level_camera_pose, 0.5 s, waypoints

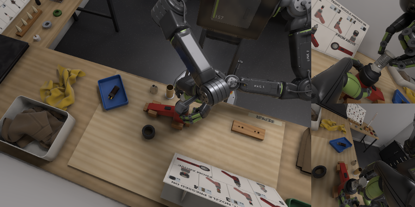R 76 729 361, 0 100 -2, -50 1 86, 21, tips 15 27 124, 24 64 125, 6 64 125, -10 43 56, -22 41 51. L 82 835 360, -94 34 7, 7 0 100, 53, tips 15 -14 125, 23 -80 126, 7 -83 125, -10 -41 58, -22 -41 53. Camera 962, -4 91 42, 100 4 0
R519682340500600498450501586021t500500500i500500500m500500500r500500500l500500500 L521709340406534507507500600053t500500500i500500500m500500500r500500500l500500500

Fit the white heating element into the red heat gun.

R519683340499600498450501586025t500497500i500503500m500503500r500500499l501500500 L521709340406534507507500600038t501480497i499511499m500510499r500497498l500500499
